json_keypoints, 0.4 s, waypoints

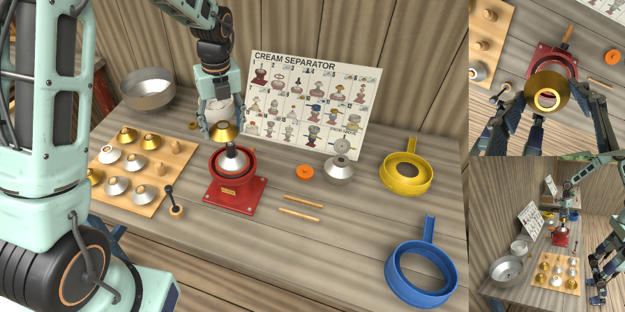R 506 -81 253, 0 1 -100, 50 -87 -1, 79. Base. Camera -82 -286 815, 65 20 -73, 23 -97 -7
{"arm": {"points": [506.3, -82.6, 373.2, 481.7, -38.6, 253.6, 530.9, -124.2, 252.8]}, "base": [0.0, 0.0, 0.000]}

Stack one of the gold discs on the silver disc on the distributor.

{"arm": {"points": [504.5, -99.1, 338.6, 481.7, -59.0, 218.8, 527.0, -137.9, 218.4]}}
